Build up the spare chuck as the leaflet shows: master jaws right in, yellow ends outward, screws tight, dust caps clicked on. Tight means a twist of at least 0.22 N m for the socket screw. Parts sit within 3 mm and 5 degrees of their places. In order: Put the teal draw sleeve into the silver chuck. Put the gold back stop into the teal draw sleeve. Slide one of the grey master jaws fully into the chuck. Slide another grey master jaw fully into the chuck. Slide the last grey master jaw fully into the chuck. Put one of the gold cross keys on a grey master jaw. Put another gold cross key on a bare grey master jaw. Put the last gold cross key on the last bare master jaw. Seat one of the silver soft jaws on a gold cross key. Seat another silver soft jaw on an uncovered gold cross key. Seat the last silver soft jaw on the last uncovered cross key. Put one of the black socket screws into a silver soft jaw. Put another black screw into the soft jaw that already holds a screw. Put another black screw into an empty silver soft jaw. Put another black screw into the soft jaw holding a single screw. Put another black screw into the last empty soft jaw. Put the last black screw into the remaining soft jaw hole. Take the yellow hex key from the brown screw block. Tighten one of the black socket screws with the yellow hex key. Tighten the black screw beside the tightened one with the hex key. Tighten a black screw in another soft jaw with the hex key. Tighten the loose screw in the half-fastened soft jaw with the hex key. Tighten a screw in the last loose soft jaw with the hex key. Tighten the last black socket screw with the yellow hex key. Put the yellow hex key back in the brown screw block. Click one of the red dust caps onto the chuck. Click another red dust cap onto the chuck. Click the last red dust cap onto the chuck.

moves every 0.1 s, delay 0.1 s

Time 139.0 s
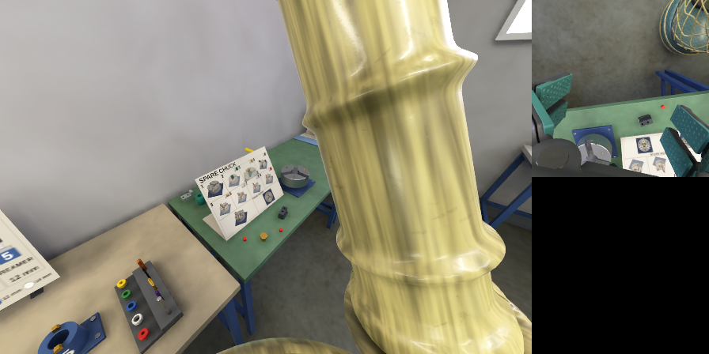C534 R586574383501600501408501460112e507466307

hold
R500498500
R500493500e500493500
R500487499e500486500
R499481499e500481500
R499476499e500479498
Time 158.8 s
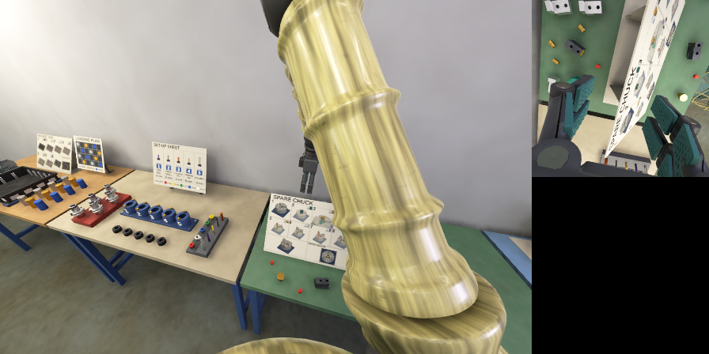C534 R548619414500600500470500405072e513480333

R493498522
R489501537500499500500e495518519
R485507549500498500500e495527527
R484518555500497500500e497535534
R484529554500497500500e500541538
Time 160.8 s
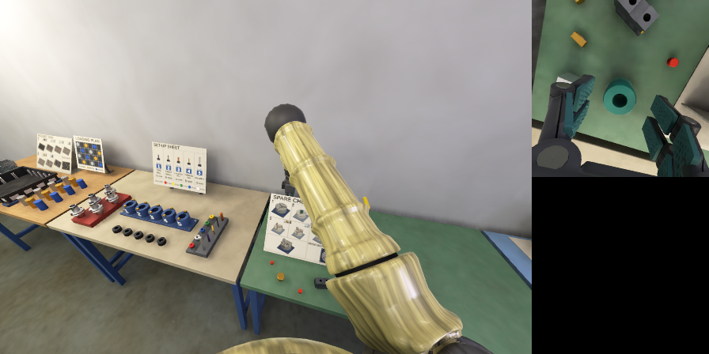C534 R536681457500600500481500402072e514539374

hold
R496508500
R492517500500499500500
R493522500
R497520500
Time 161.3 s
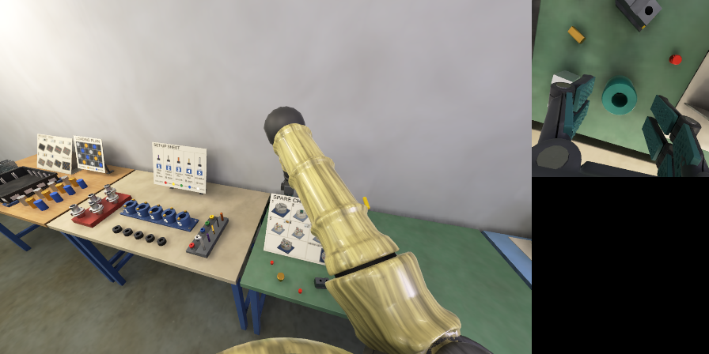C534 R534685457500600500482500402072e514542375

R500512499
R500503499501500500500
hold
hold
R500499499500500500460
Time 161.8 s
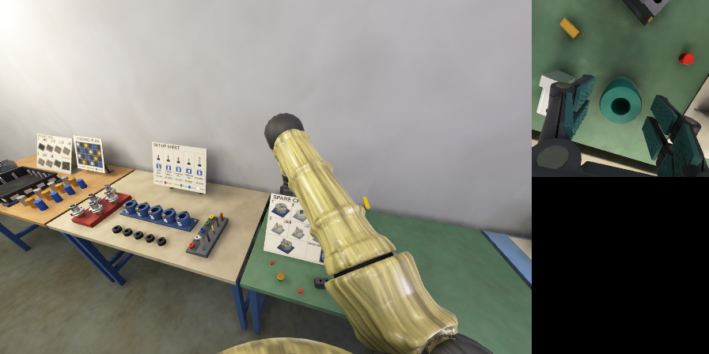C534 R534690457500600500482500402072e514546376

R500500499500500500460
R500500500500500500460
R500500499500500500460
R500500499500500500490
R500499500500500500490e495502499
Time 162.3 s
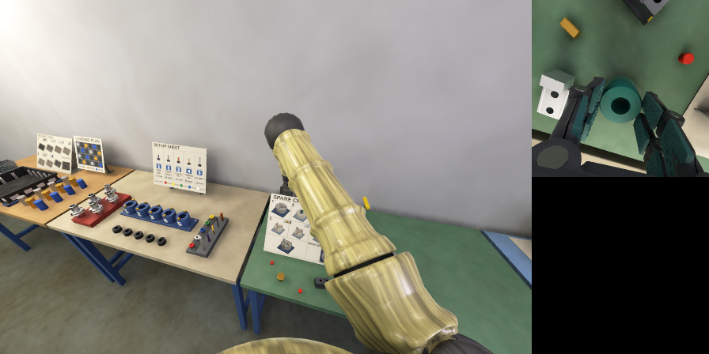C534 R534690457500600500482500402049e514545376

R500497499500500500490e494500498
R500489499e497493497
R501477499500501499500e499483495
R505459499500503500500e500471491
R511445497500504500500
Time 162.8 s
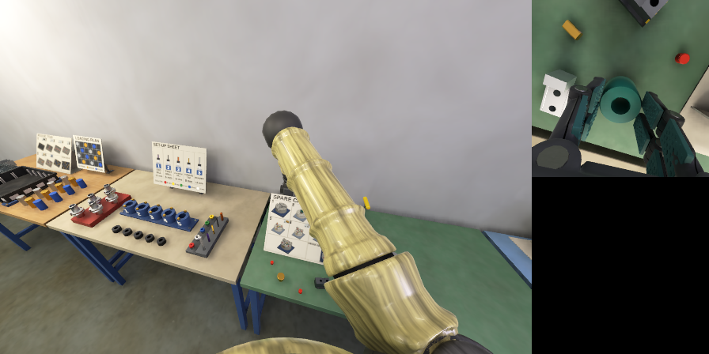C534 R534687456501600500481500402049e513542374

R523442492500505500500
R535446488500506500500
R547456485500507500500e521464490
R554465484500508500500e523471492
R558474482499509500500e528478495
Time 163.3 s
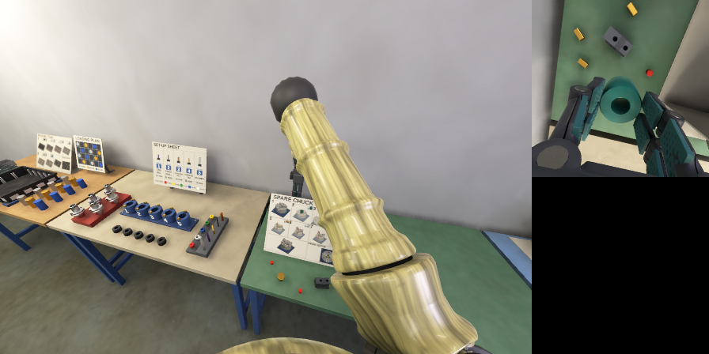C534 R549660452500600501471501404049e519521368

R561480481499509500500e532482497
R562486480500509499500
R563490480500509499500
R563493480500510500500e536494500
R562495480500510500500
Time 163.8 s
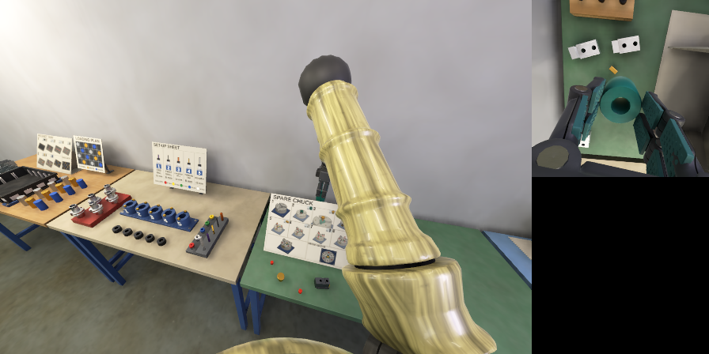C534 R582652442500600500456500410049e537512366

R561496478500510499500
R560496475500511499500
R559496471500511500500e535497498
R557496468500510500500e533497496
R553497463500510499500e533494493
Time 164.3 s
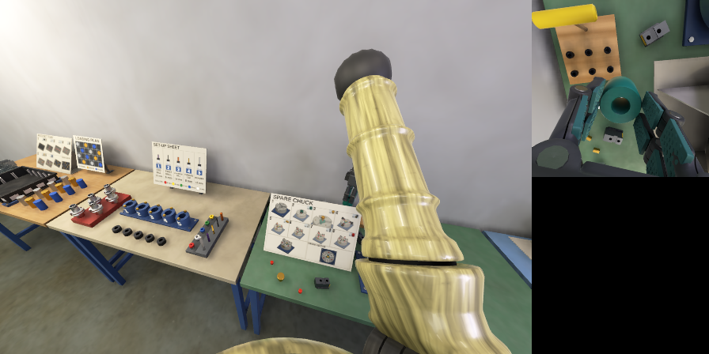C534 R612651431500600500440500420049e557510365

R548497457500510499500e532491490
R540496450500510500500e528487487
R531496443500510500500e524484484
R517495438500509499500e518479481
R503495435500509499500e513476478
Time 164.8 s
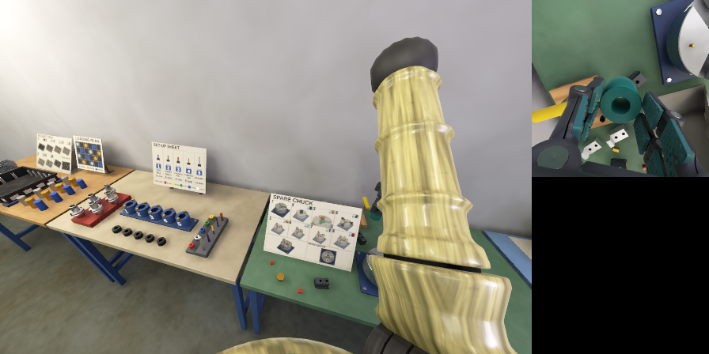C534 R640651405500600500425500434049e573504359

R491496434499508500500e510475477
R484498434499507500500e510477477
R482501435499507500500e514480477
R483506439499506500500e521485478
R487513450500505500500e528495483
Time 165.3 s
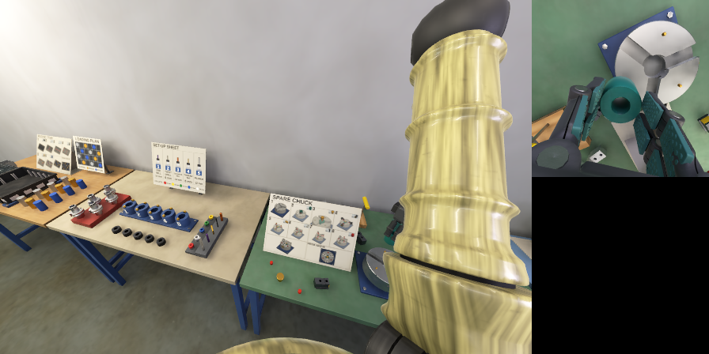C534 R638652373500600501417501445049e580490345

R491520464500504500500e531503489
R496522480e525510497
R498518493e517512502
R498507499e507508502
hold
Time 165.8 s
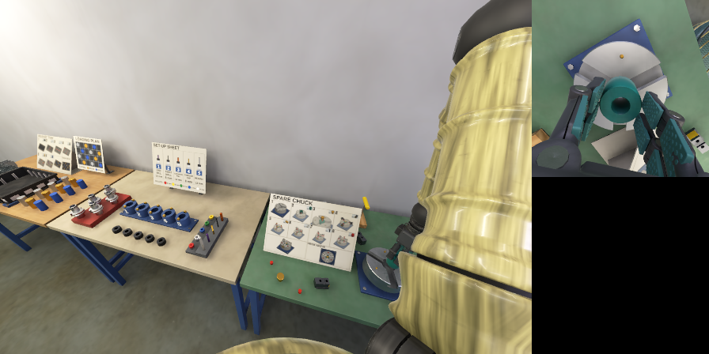C534 R634664353500600500413500451049e595492340

hold
hold
hold
R497497499
R498498499
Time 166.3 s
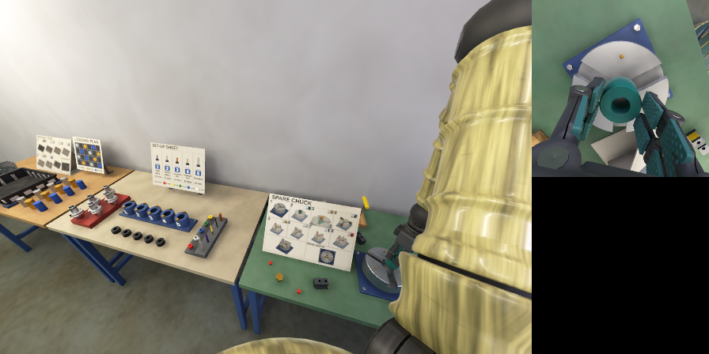C534 R632663353500600500413501450049e593491339

R499498499
hold
hold
R502500501
hold
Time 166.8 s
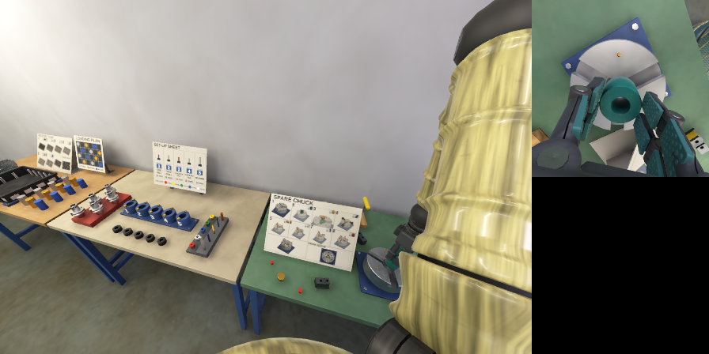C534 R634663354501600500413501450049e597492341

R497497499
R496498500500500500500
R496500501
R497502502
R498503502
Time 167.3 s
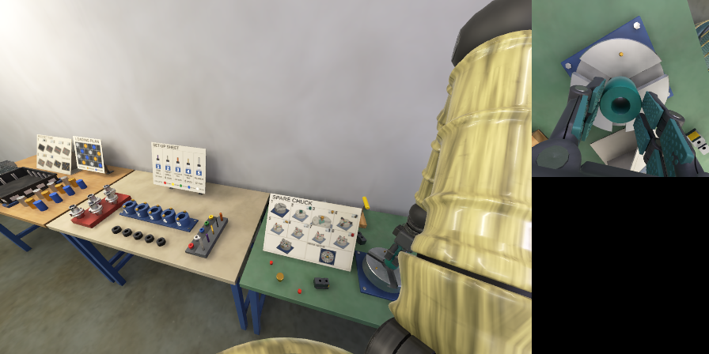C534 R632664354500600500413500451049e595492341

R500503502
R501503502
R501503502
R499503500
R498502499500500500500
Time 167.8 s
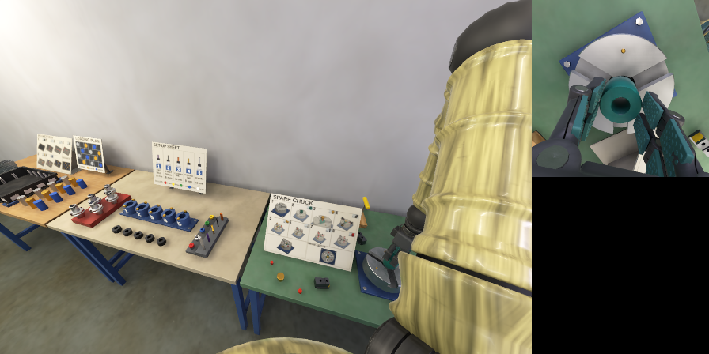C534 R633667356500600500413500451049e598495343

R498496499
hold
hold
hold
hold
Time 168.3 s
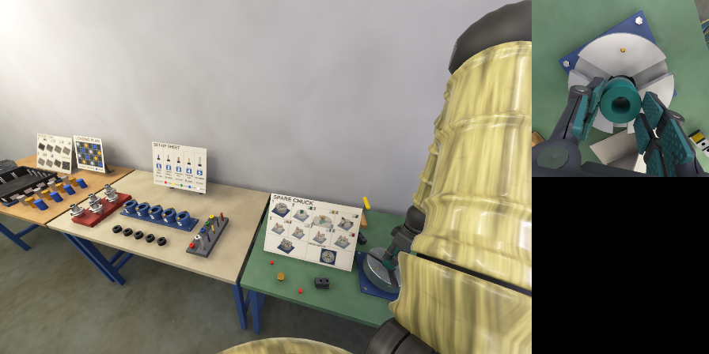C534 R633667356500600500413500450049e599495343

hold
R497493499
R497490499
hold
hold
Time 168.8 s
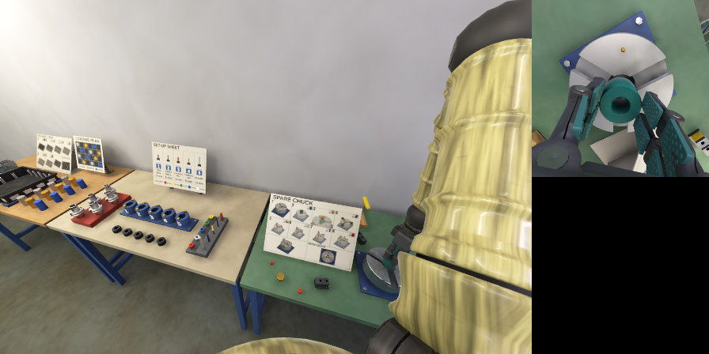C534 R633666356500600500413500450049e597494343

R500498499
hold
hold
hold
R499496499
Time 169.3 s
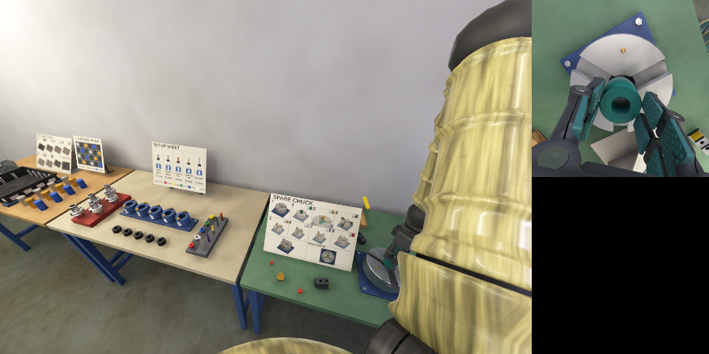C534 R633666356500600500413500450049e597494342

R500496499
hold
hold
hold
hold
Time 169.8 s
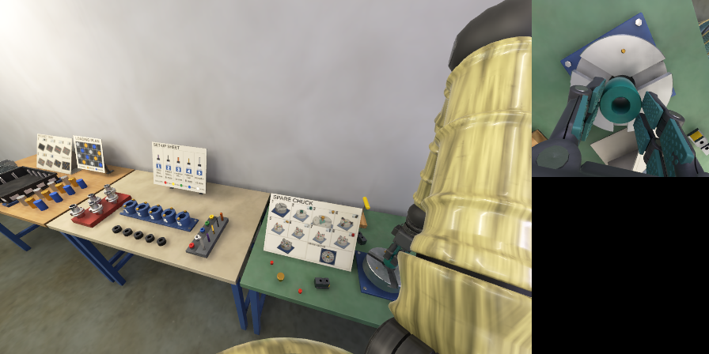C534 R633666356500600500413500451049e597494342

R499498499
R499499499498500500500
R498499499497500499500
hold
R498499499499500499500
R499501498
